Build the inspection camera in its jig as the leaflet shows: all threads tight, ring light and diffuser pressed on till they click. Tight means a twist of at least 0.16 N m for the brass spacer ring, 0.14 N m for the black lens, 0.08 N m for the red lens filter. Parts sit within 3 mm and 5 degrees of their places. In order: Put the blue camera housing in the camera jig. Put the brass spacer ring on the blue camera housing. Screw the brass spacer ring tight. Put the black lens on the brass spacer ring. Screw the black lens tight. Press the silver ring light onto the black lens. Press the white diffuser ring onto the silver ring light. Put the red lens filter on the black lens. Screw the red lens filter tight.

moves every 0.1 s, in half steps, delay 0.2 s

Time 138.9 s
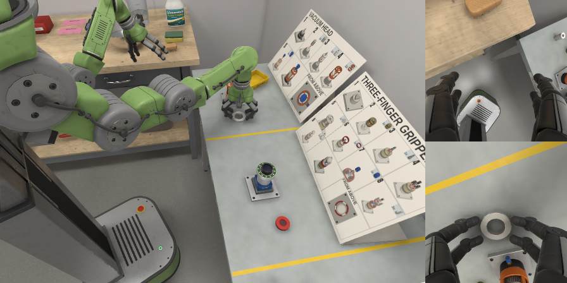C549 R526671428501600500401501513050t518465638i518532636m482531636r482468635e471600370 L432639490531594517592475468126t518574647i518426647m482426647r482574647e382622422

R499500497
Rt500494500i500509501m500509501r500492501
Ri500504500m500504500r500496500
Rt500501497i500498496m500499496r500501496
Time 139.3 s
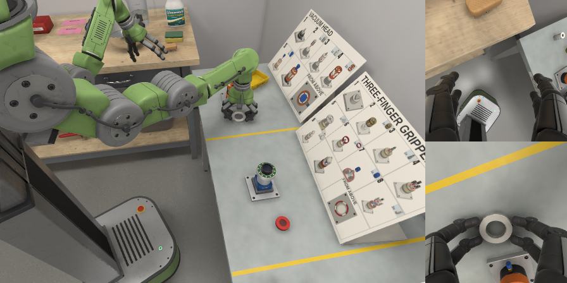C549 R525672428500600500401500513051t518466635i518533635m482533635r482467635e473599372 L432639490531594517592475468126t518574647i518426647m482426647r482574647e382622422

R499500497t500509495i500491495m500492495r500508495
R499504497t500513496i500488496m500488496r500512496
Rt500504499i500495500m500494500r500506500
Rt500505496i500490496m500490496r500510496
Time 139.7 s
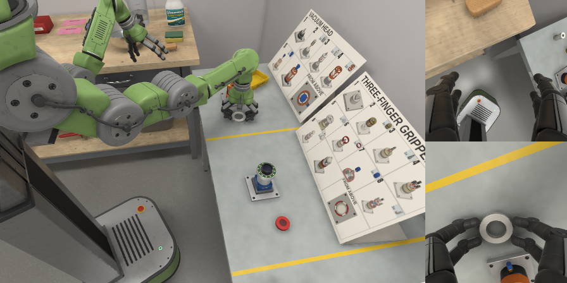C549 R525673428500600500401500513045t518469632i518531631m482531632r482469631e473599372 L432639490531594517592475468126t518574647i518426647m482426647r482574647e382622422

R499502497t500505495i500489495
Rt500509495i500487493m500489493r500511493
Rm500488494r500512494
Ri500486494r500513495
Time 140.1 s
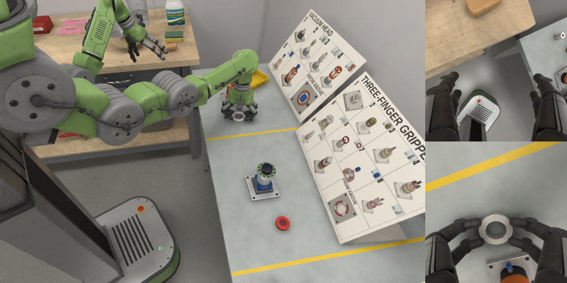C549 R525673428500600500401500513043t519470630i518529631m482528631r482472630e473599372 L432639490531594517592475468126t518574647i518426647m482426647r482574647e382622422

Rt500511496i500485494m500487494r500514494
Ri500484494m500486494
Rt500512496i500483493m500485493r500515494
Rm500484493r500516493
R499498497t500513495i500482492m500483492r500517493
R499488496i500481491m500482492r500518492
R499476491
R503458465t499514494i500479490m500481491r500519491
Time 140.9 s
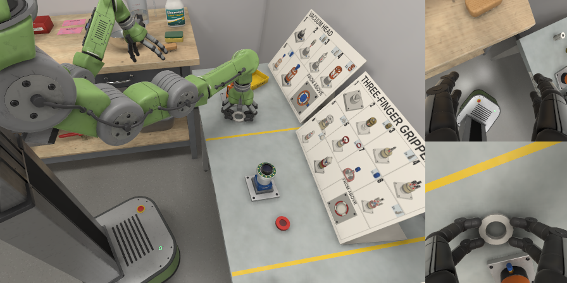C549 R525673428500600500401500513042t519471631i518529630m482528630r482472630e473599372 L432639490531594517592475468126t518574647i518426647m482426647r482574647e382622422

R507450435
R510446415498498499500t499515493i500478489m500479490r500521490
R511450406
R512454403t500517492i500476488m500478489r500522489
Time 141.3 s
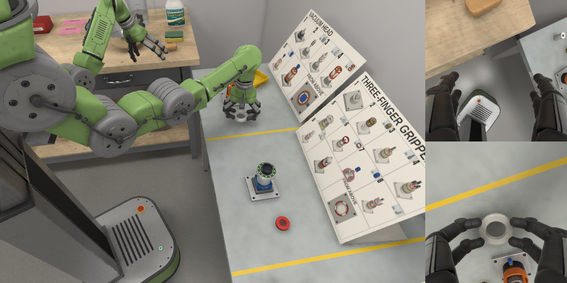C549 R527665420501600501401501513042t518471631i518529630m482528630r482472630e471601367 L432639490531594517592475468126t518574647i518426647m482426647r482574647e382622422

R512458403i500475488m500477488r500523489
R512458403
R513460401496498501500t500518492i500474487m500476488r500524488
R513462399
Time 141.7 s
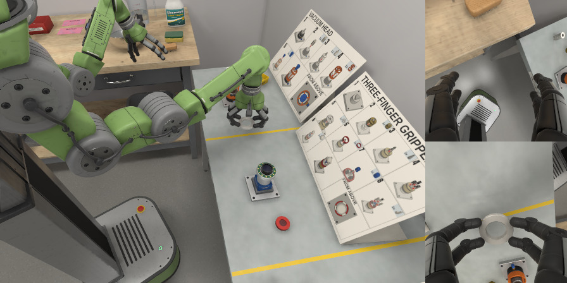C549 R530655400501600500401501512042t518471631i518529630m482528630r482472630e468602355 L432639490531594517592475468126t518574647i518426647m482426647r482574647e382622422

R513464399497498503500
R514466397
R514468397497498501500
R512470396496498501500
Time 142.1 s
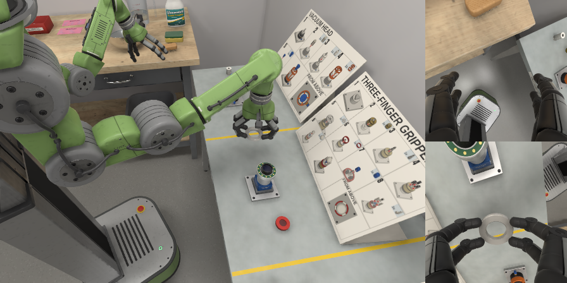C549 R533647377501600499401501511042t518471631i518529630m482528630r482472630e465600343 L432639490531594517592475468126t518574647i518426647m482426647r482574647e382622422

R512474396
R511484400
R511494406
R507508437497498501500
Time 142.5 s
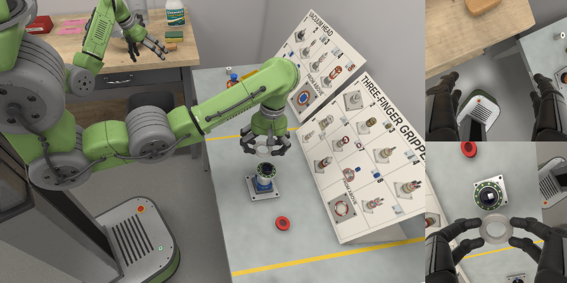C549 R536642359501600498401501510042t518471631i518529630m482528630r482472630e464597336 L432639490531594517592475468126t518574647i518426647m482426647r482574647e382622422

R504516470
R501512492
hold
hold
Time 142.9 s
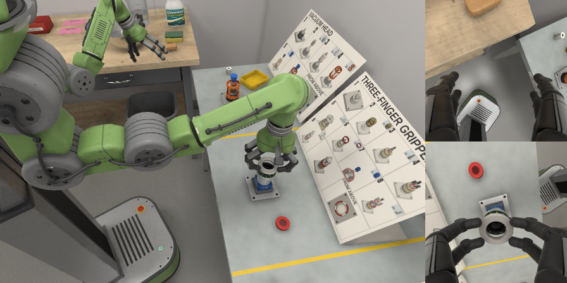C549 R537644347500600498400500509042t518471631i518529630m482528630r482472630e464597332 L432639490531594517592475468126t518574647i518426647m482426647r482574647e382622422

hold
hold
hold
hold
R498502499t500520489i500471484m500473485r500527485
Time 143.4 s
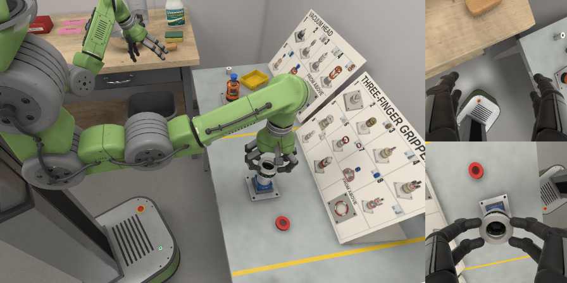C549 R537644348500600497400500509042t518471631i518529630m482528630r482472630e464598332 L432639490531594517592475468126t518574647i518426647m482426647r482574647e382622422

R496506499503500499500t500521489i500470483m500472484r500528484
R496508499
R499510497503500499500
R498512499
R498512499t500518491i500475487m500476488r500524488
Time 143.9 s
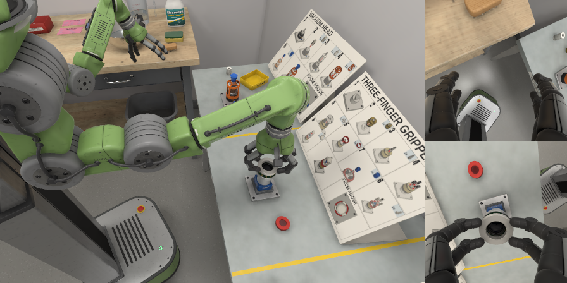C549 R537645348501600498400501509042t518471631i518529630m482528630r482472630e463599331 L432639490531594517592475468126t518574647i518426647m482426647r482574647e382622422

R498506499t500515493i500478490m500480491r500520491
hold
Rt500516492i500477489m500478490r500522490
Rt500518491i500474487m500476488r500524488
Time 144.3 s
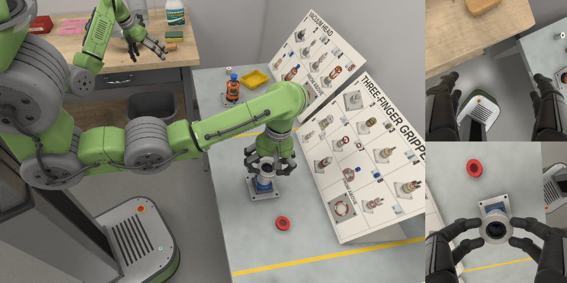C549 R537647348501600499400501509042t519471631i518529630m482528630r482472630e463600331 L432639490531594517592475468126t518574647i518426647m482426647r482574647e382622422

R498500499t500521488i500470483m500472484r500528484
R498504499t499518491i500475487m500477488r500523488
R498510499t499515493i500478490m500480491r500520491
R498516499t499517492i500475488m500477489r500523489
R496524499t500519490i500473485m500474486r500525486
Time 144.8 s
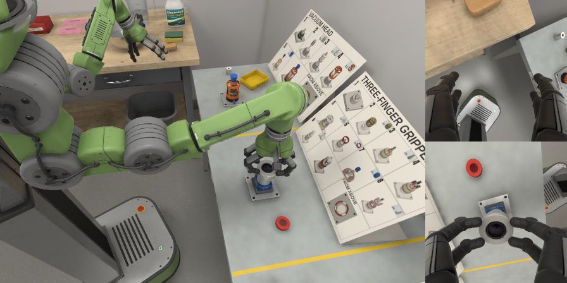C549 R537648348501600499400501509042t519471631i518529630m482528630r482472630e463601331 L432639490531594517592475468126t518574647i518426647m482426647r482574647e382622422

R496530499t500521489i500470483m500471484r500528484
R498534499
R499532497t499521490i500470484
hold
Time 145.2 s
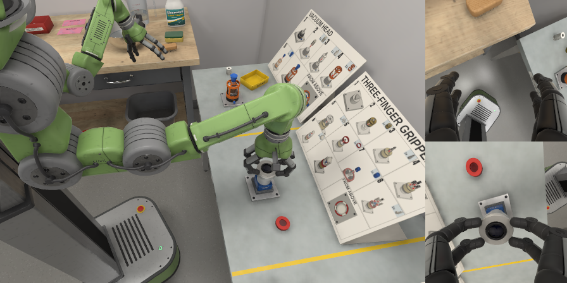C549 R537648348502600499400502509042t519471631i518529630m482528630r482472630e463601331 L431639490531593517592475468126t518574647i518426647m482426647r482574647e382622422

R499532497
hold
hold
R499528497
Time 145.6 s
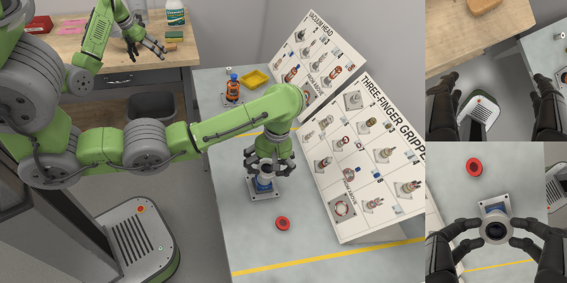C549 R537649348502600499400502509043t519471631i518529629m482528629r482472630e463601331 L431639490531593517591475468126t518574647i518426647m482426647r482574647e382622422

R499520497
R499510497
R499498497
R497492497
R496488499
R496488499
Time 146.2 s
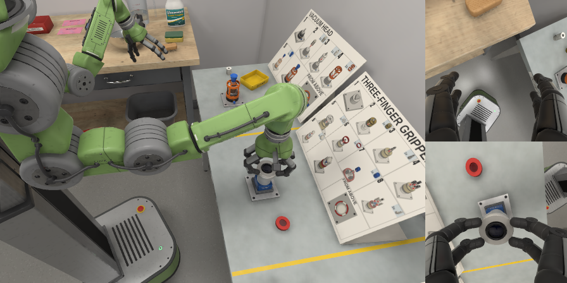C549 R537648348501600499400501509042t519471631i518529630m482528630r482472630e463601331 L432639490531594517592475468126t518574647i518426647m482426647r482574647e383622422

hold
hold
R498496499
hold
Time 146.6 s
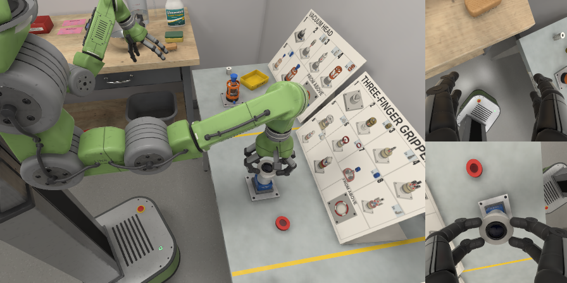C549 R537647347501600499400501509042t519471631i518529630m482528630r482472630e463600331 L432639490531594517592475468126t518574647i518426647m482426647r482574647e382622422

R498502499
R498506499
R498506499
hold
hold
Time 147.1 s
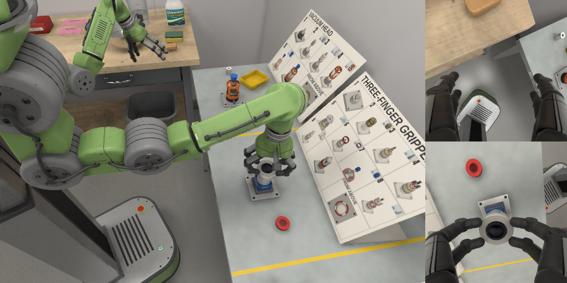C549 R537648347501600499400501509042t519471631i518529630m482528630r482472630e463601331 L432639490531594517592475468126t518574647i518426647m482426647r482574647e382622422

hold
Rt500517492i500473486m500475489r500524489
Rt500514497i500477493m500478494r500521494
Rt500495512i500496511m500501512r500499512
Rt500476517i500527519m500528519r500472519
Rt500460514i500544514m500545514r500459515
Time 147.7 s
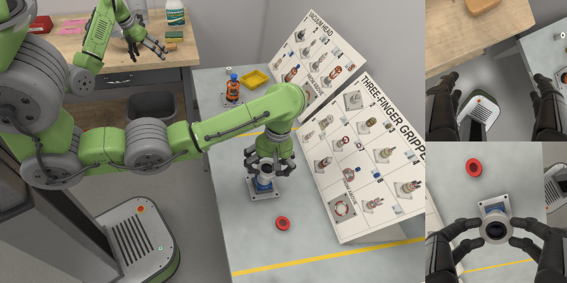C549 R537648348501600499400501509042t519471633i518529632m482528632r482472632e463601331 L432639490531594517592475468126t518574647i518426647m482426647r482574647e382622422

Rt500465505m500541505r500458505
Rt500478499i500523498
Rt500489498i500509498m500508498
Rt500494498
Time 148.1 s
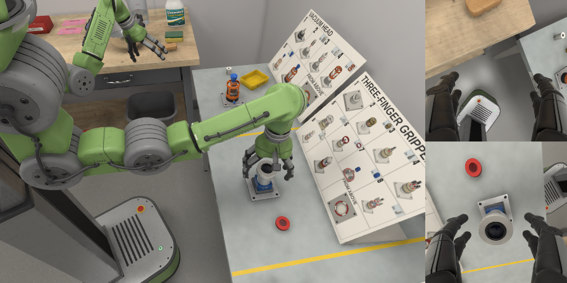C549 R538649348501600499400501509119t519434649i518569648m482569648r482432648e463601331 L432639490531594517592475468126t518574647i518426647m482426647r482574647e383622422

Rt500496499i500502499
hold
R498496499t500505500i500496500m500496500r500504500
R498486499t500512500i500491500m500491500r500510500
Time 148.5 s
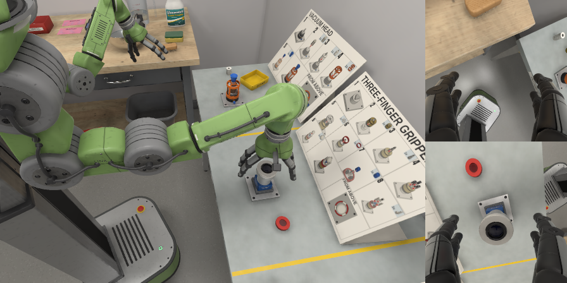C549 R537648347501600499400501509126t519426647i518574647m482574647r482427647e463601331 L432639490531594517592475468126t518574647i518426647m482426647r482574647e382622422

R499474497501496498500t500512500i500488500m500489500r500512500
R497456490501482490500t500510500i500489500m500489500r500511500
R498446476501462479500t500507500i500489500m500489500r500511500e470502488
R498452451496436469500t500506500i500491500m500491500r500504500e455530478 Le501500503
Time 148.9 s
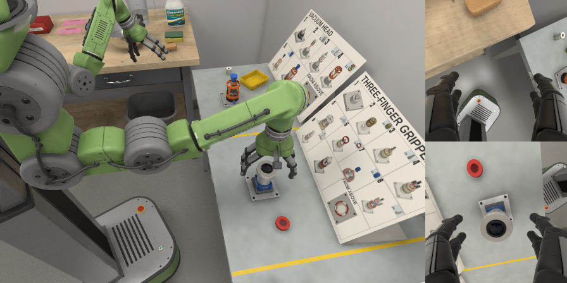C549 R537646347501600499400501508114t519435647i518565647m482565647r482435647e463600331 L432639490531594517592475468126t518574647i518426647m482426647r482574647e382622422

R497470427490416463500t500505500i500496500m500496500r500504500
R499488415481408464500t500504500i500500499m500500499r500501500
R503506412470406471500t500506501i500485500m500484500r500518500
R504532419463406483500t500498500i500498500m500498500r500502500
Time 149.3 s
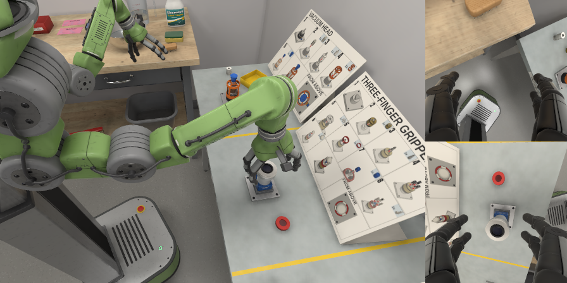C549 R538636336525597502412524458094t519444647i518555647m482555647r482444647e450605325 L432639490531594517592475468126t518574647i518426647m482426647r482574647e382622422

R505552430459406490500t499500500i500496500m500496500r500502500
R503568448459410490500t500500499i500506500m500506500r500494500
R499570466462420489500r500497499
R495554484472442490500
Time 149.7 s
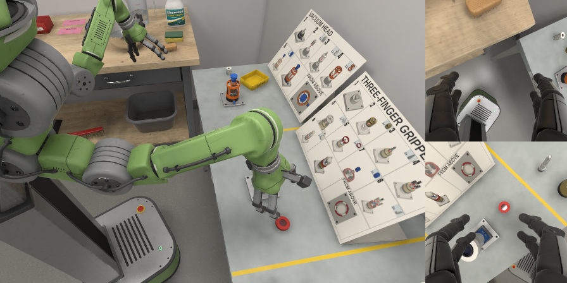C549 R540644320536593499463514408088t518445647i518550647m482549647r482450647e442609323 L432639490531594517592475468126t518574647i518426647m482426647r482574647e383622422

R496534494482464492500
R496514499491484495500r500499500
hold
hold
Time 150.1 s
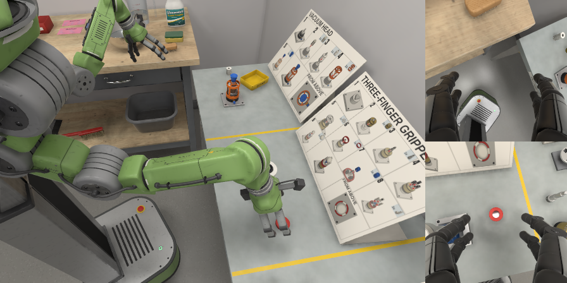C549 R540653317542590498498498400090t519447647i518553647m482552647r482448646e438613323 L432639490531594517592475468126t518574647i518426647m482426647r482574647e382622422

R500500500
hold
hold
hold
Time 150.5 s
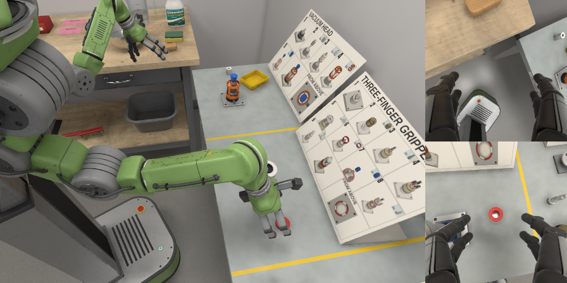C549 R540654317543590497500497400090t519447647i518553647m482552647r482447647e437613323 L432639490531594517592475468126t518574647i518426647m482426647r482574647e383622422

hold
R503504499500500506500t500504500i500497500m500497500r500504500
R509512499502498513500t500510500i500492500m500492500r500510500
R520522498504500527500t500512500i500489500m500489500r500512500
R528530497502500537500i500489500m500489500r500512500
R533534496502500543500t500505500i500489500m500489500r500512500
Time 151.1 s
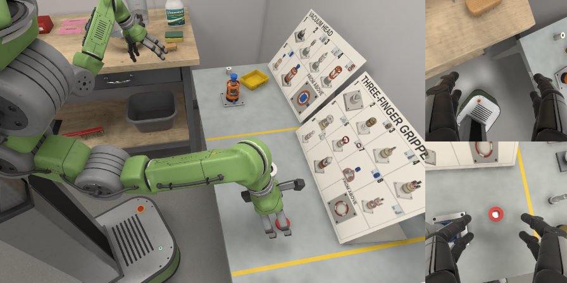C549 R541656317537593498501498400079t519453647i518549647m482548647r482452647e445611322 L432639490531594517592475468126t518574647i518426647m482426647r482574647e383622422

R530536498504500544500t500503500i500488500m500488500r500512500
R522534497503500535500t500504500i500488500m500488500r500511500
R511534498501500522500t500509500i500495500m500495500r500505500
R501528498501500509500t500511500i500494500m500495500r500504500
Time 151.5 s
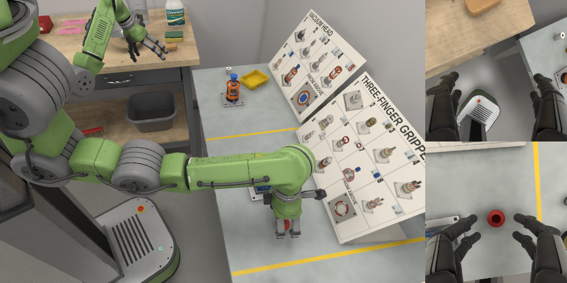C549 R546663317510599500501500400061t519460647i518537647m482537647r482464647e463606321 L432639490531594517592475468126t518574647i518426647m482426647r482574647e383622422

R497518501t500508499i500487497m500487497r500512498
Rt500501500i500497500m500497500r500502500
R498500499t500504499i500494499m500494499r500505499
Rt500501501i500504501m500505501r500496501
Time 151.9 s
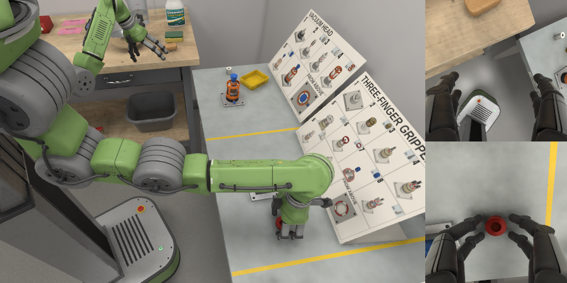C549 R548669317500600501501501400041t519471647i518528647m482528647r482472646e471604321 L432639490531594517592475468126t518574647i518426647m482426647r482574647e382622422

hold
Rt500501500i500498500m500498500r500501500
Rt500507500i500495500m500495500r500505500
Rt500511500i500495500m500490500r500510500
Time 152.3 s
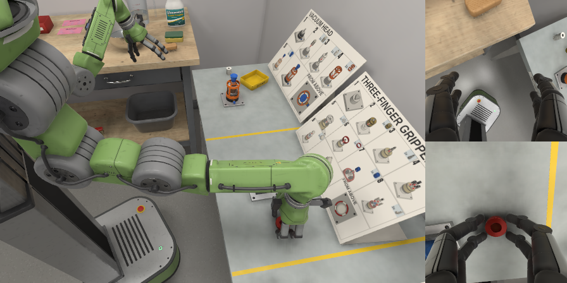C549 R548670317500600500501500400038t519472647i518526646m482526647r482474646e470605321 L432639490531594517592475468126t518574647i518426647m482426647r482574647e382622422

Rt500505500i500495500m500495500r500504500
Rt500505500i500495500m500495500r500505500
Ri500495500m500497500r500503500
Rt500505498i500496498m500494498r500506498
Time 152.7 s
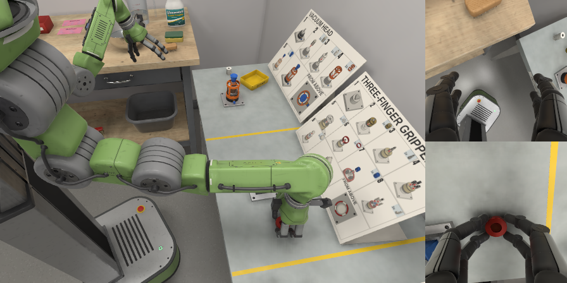C549 R548670317500600500501500400024t519480647i518521646m482519647r482480647e470605321 L432639490531594517592475468126t518574647i518426647m482426647r482574647e382622422

Rt500509497i500490496m500488496r500512496
Rt500512495i500485493m500483493r500516493
Ri500486495r500515494
Rr500513495
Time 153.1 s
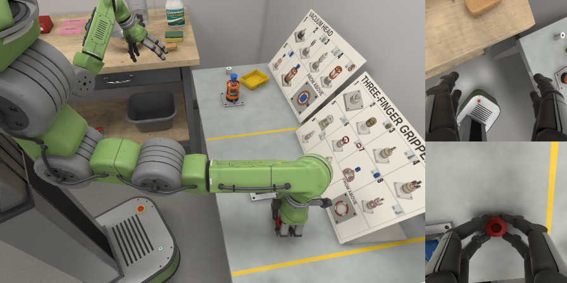C549 R548670317500600500501500400019t519483646i518518646m482517646r482483646e470605321 L432639490531594517592475468126t518574647i518426647m482426647r482574647e382622422

hold
hold
hold
hold
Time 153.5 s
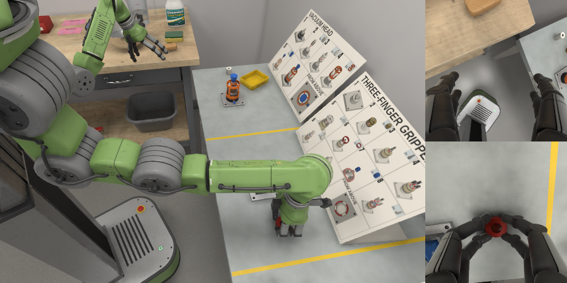C549 R548670317500600500501500400017t519484646i518517645m482516646r482484645e470605321 L432639490531594517592475468126t518574647i518426647m482426647r482574647e382622422

R497498501
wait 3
R498486499
R497468503500496500500
R493436514500490500500
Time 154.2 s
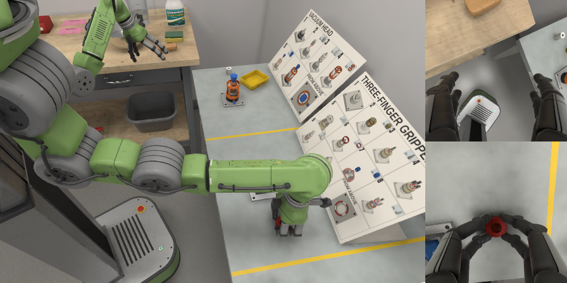C549 R548670317500600500501500400017t519484646i518517646m482516646r482484645e470605321 L432639490531594517592475468126t518574647i518426647m482426647r482574647e382622422

R488412530500484500500
R482400547500482500500
R476402564500480500500
R472410577501478503500
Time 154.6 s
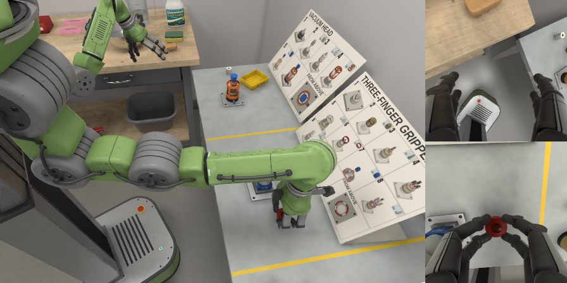C549 R547658320501600500508500400017t519484646i518517646m482516646r482484645e469600322 L432639490531594517592475468126t518574647i518426647m482426647r482574647e382622422

R471424585501478503500
R469452591501480503500
R468480588502482501500
R476506557502486501500
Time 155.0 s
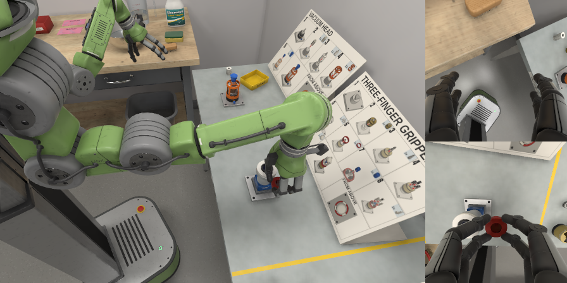C549 R541640335501600501523500403017t519484646i518517646m482516646r482484645e465592327 L432639490531594517592475468126t518574647i518426647m482426647r482574647e382622422

R490518522
R497516503
hold
hold
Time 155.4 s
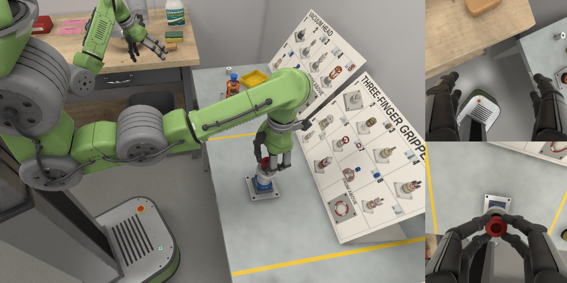C549 R537639347501600501532501405017t519484646i518517646m482516646r482484645e462592331 L432639490531594517592475468126t518574647i518426647m482426647r482574647e382622422

hold
hold
hold
hold
R501504498500484500500t498509497i501486495m501486495r501513495
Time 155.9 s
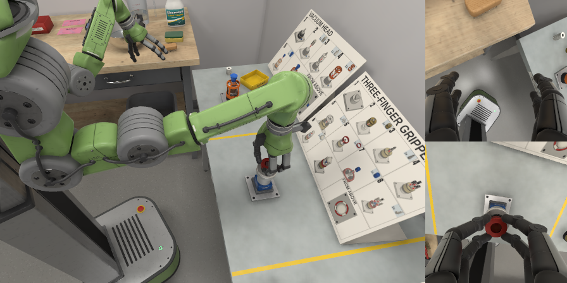C549 R537640347501600502532501405017t519484646i518517646m482516646r482484645e462593330 L432639490531594517592475468126t518574647i518426647m482426647r482574647e382622422

R501506498499470502500e508506503
R501506498499476502500i501487495m501486495r501513495
R498506499i501487495m501486494r501513495
R498506499i501488495m501486494r501512496
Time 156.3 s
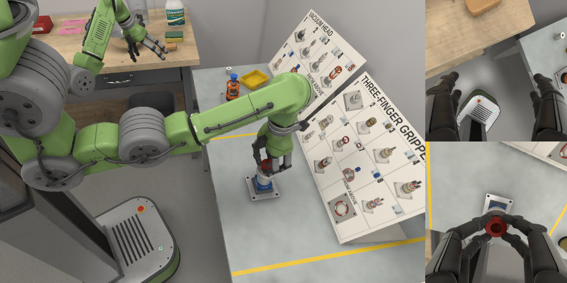C549 R537641347500600501544501410017t519484646i518517645m482516646r482484645e463593331 L432639490531594517592475468126t518574647i518426647m482426647r482574647e382623422

R496504499500504500500i501490496m501485494r501510496
R496502499500524500500i501490496m501486494r501510496
R498502499500550500500
R498502499500580500500i501489496m501486495r501511496
